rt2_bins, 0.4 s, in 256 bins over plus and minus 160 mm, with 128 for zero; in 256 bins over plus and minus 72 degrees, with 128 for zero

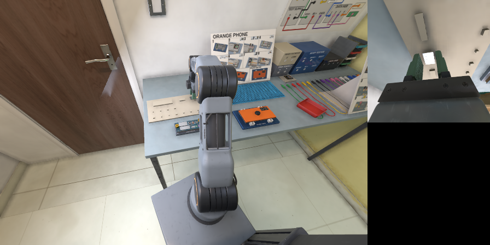R 538 -213 36, 0 0 -100, -97 24 -1, 31. Base. Head -27 51. Camera 8 131 545, 56 -29 -77, -46 -89 0

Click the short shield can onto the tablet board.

0 128 128 122 128 128 128 171 128 128 128 128 128
